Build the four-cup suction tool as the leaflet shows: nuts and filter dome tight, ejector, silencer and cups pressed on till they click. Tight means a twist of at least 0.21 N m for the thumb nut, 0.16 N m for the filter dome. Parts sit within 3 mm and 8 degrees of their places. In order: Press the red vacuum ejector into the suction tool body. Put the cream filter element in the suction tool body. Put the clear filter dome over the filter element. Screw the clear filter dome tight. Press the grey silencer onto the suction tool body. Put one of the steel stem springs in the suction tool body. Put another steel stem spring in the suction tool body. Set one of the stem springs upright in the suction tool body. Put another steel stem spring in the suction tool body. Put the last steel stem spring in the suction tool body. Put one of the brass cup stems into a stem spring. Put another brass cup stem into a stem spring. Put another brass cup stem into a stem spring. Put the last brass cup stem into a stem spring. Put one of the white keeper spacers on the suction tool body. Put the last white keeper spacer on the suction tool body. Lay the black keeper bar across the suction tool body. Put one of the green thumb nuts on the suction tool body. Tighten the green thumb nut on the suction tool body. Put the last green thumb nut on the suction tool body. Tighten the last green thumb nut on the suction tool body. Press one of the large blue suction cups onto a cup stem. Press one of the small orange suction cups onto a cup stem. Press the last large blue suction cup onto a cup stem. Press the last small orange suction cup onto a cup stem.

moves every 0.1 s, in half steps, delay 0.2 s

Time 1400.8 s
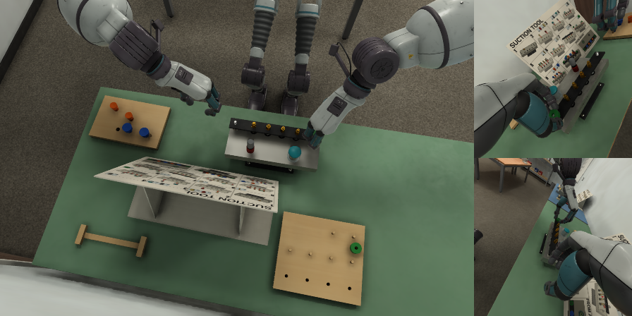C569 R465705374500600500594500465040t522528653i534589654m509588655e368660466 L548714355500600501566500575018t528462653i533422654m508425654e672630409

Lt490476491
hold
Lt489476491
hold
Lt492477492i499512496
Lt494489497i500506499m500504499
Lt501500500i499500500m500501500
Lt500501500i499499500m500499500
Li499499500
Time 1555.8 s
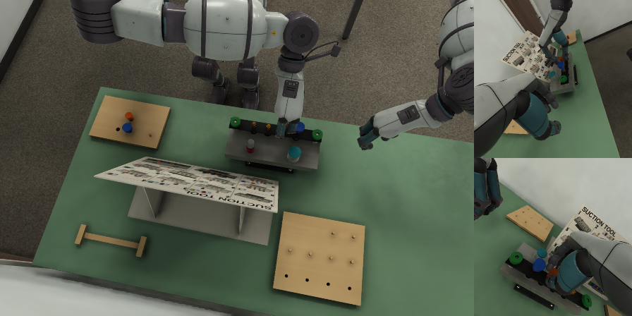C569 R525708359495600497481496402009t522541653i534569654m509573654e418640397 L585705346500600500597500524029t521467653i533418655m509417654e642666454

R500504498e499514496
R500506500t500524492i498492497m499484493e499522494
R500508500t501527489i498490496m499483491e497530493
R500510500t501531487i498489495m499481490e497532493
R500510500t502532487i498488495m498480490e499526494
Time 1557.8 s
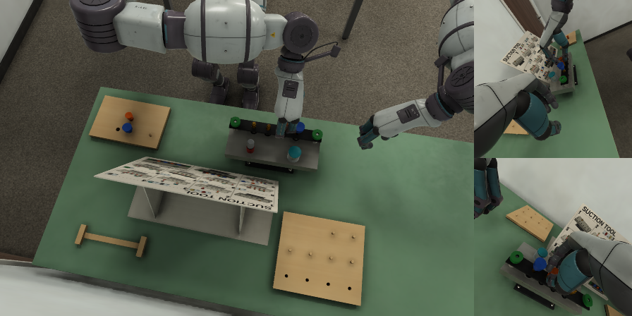C569 R525708360495600497481496402006t522544652i534567653m508574654e418646395 L584704347500600500597500524029t521467653i533418655m509417654e642666454

R499506496t502521493i498492497m500486495
R500504498
R500502498t502521493
hold
R500502498
R500500498
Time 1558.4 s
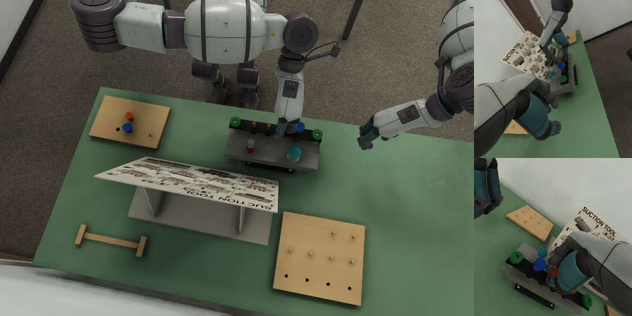C569 R525708359495600497481496402007t522543652i534567654m508574655e418646395 L585705346500600500597500524029t521467653i533418655m509417654e642666454

hold
R500498498
hold
Rt502520493
hold
hold
hold
R500498498
hold
R500496498
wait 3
R500498498
R500500500
hold
R500502500t501515495i498494498m500490496
Rt500505498i499498499m500496498
Rt500499500i500501500m500501500
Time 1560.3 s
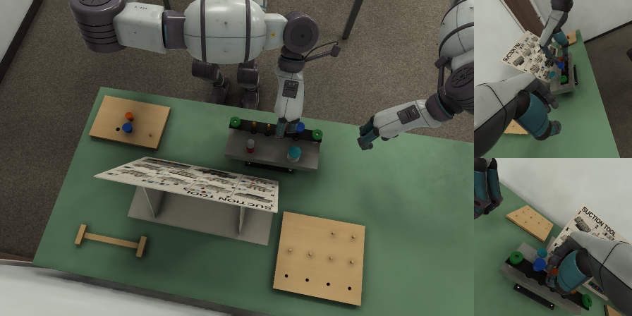C569 R525708359495600497481496402008t522543652i534567654m508574655e417646395 L585705346500600500597500524029t521467653i533418655m509417654e642666454

hold
Rt500499500i500501500m500501500
Ri500501500
Rt500497500i500504500m500502500
Rt500493500i501511500m500506499
Rt500488500i501515500m501510499
Rt500492500i499513500m501507499
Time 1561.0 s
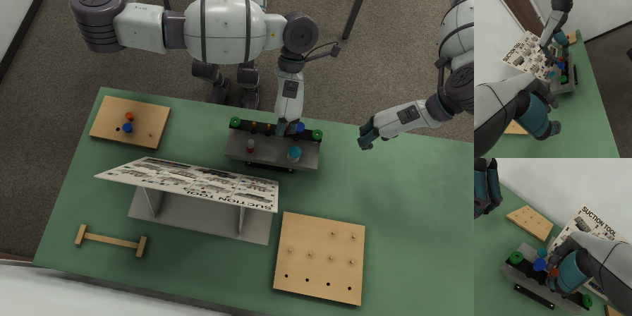C569 R525708359495600497481496402016t522538653i534572654m508578655e417646395 L585705346500600500597500524029t521467653i533418655m509417654e642666454

Rt500497501i499507501m501503500
hold
hold
hold
hold
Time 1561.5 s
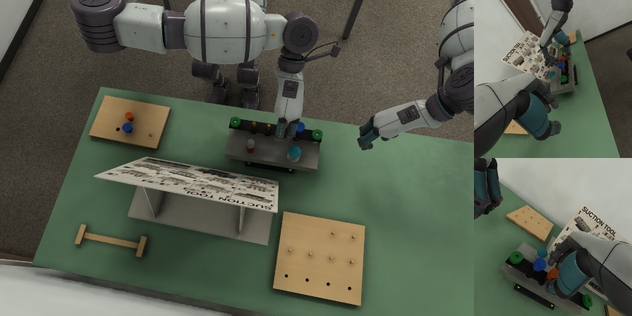C569 R525708359495600497481496402033t522531654i534585655m509585654e417646395 L585705346500600500597500524029t521467653i533418655m509417654e642666454

R500492500
R500484500
R500478500
R500478500
R498478500e499482504
R494480503
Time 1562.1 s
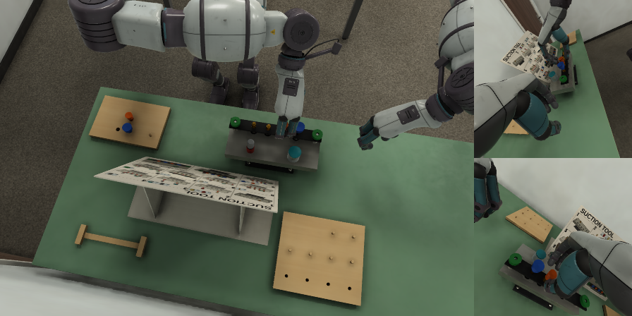C569 R525705359495600497481496402033t522531654i534585655m509585654e417645396 L585705346500600500597500524029t521467653i533418655m509417654e642666454

R481480506502500498500
R465484507503500493500
R438486508505500493500
R419492511505500493500e409504513
R407496515503500495500e400500519
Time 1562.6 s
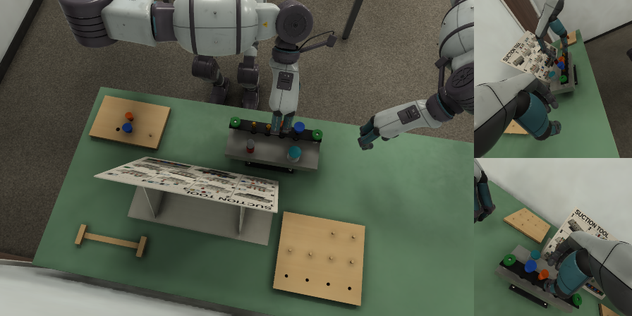C569 R518700361498600498481498402033t522532654i534585655m509585654e409643397 L585705346500600500597500524029t521467653i533418655m509417654e642666454

R404500520e400502523
R406502522e405502526
R406506522e407508528
R408504519e409506533 Le500496500
R406504522e409504537
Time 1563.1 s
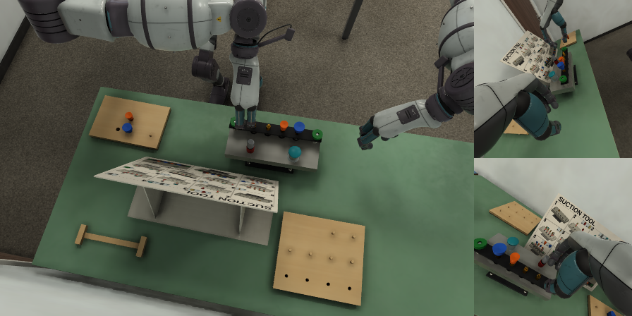C569 R495700366500600499481499402033t522532654i534585655m509585654e384644403 L585705346500600500597500524029t521467653i533418655m509417654e642665454

R406508522e410512539
R408496517t500499500e411504545 Le500500500
R410502519t500496500i500504500m500504500e414506549
R412510517502496502500t500495500i500505500m500505500e414512553
R422506509500484500500
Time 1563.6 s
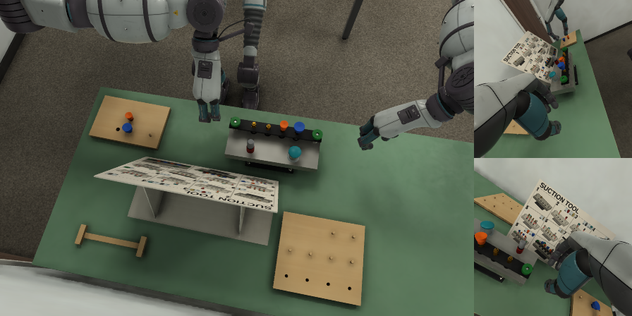C569 R471701371500600499481499402034t522531653i534585655m509585655e361646413 L585705347500600500597500524029t521467653i533418655m509417654e642666454

R432510505500472500500
R437512502500466500500t500499500
R436514498500464500500
R438514497500464500500e424528571
R438514497500464500500e432524572
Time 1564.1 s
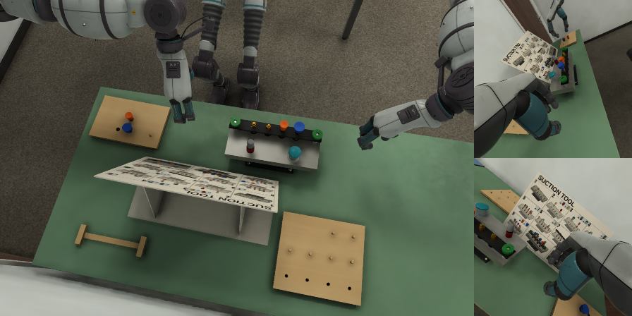C569 R454704372500600499504499400042t522527653i534589655m509590655e340653429 L585705346500600500597500524029t521467653i533418655m509417654e642667454

R440514497500464500500e436524571 Le500492500
R438516495502464500500e442530570
R438512493502464498500e450526568
R440516495502464498500e453526566
R440516495500464500500
